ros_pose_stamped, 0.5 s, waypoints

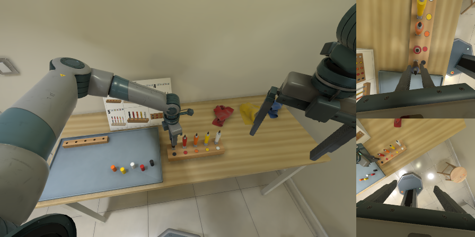R 394 -200 488, -1 0 -100, -34 -94 0, 128. L 577 126 128, 0 0 -100, -84 -54 0, 29. Base. Camera 134 14 814, 65 13 -75, 19 -98 0
right_pose: {position: {x: 0.3937, y: -0.2003, z: 0.4881}, orientation: {x: 0.985, y: -0.174, z: -0.003, w: 0.001}}
right_gripper: {position: 0.1280}
left_pose: {position: {x: 0.5775, y: 0.1261, z: 0.1278}, orientation: {x: 0.879, y: -0.478, z: 0.002, w: 0.001}}
left_gripper: {position: 0.0287}
base: {forward: 0.0000, left: 0.0000, turn_left: 0.000}

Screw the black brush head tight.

right_pose: {position: {x: 0.3938, y: -0.2004, z: 0.4880}, orientation: {x: 0.985, y: -0.174, z: -0.002, w: 0.002}}
left_pose: {position: {x: 0.5772, y: 0.1267, z: 0.1283}, orientation: {x: 0.992, y: -0.123, z: 0.001, w: 0.001}}
left_gripper: {position: 0.0336}
base: {forward: 0.0000, left: -0.0001, turn_left: 0.000}
